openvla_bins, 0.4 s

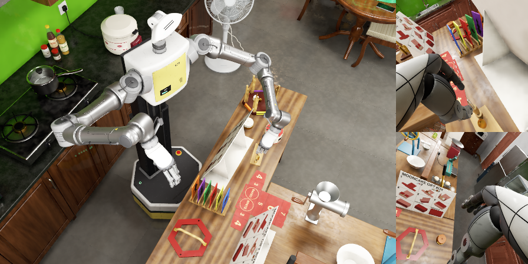R -123 154 1452, -1 60 80, 70 58 -42, 104, tips 9 -10 133, 25 112 135, 7 113 135, -11 113 131. L 351 96 2110, -20 50 84, 46 -71 53, 21, tips 14 -25 134, 17 -77 136, 7 -47 80, -11 -43 71. Base. Camera 1898, 1 -60 -80

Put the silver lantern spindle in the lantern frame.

128 128 128 128 128 128 255 128 128 128 128 128 128 128 128 128 128 128 128 127 136 141 128 128 128 32 128 122 127 128 134 127 128 128 127 128 128 127 128 128 128
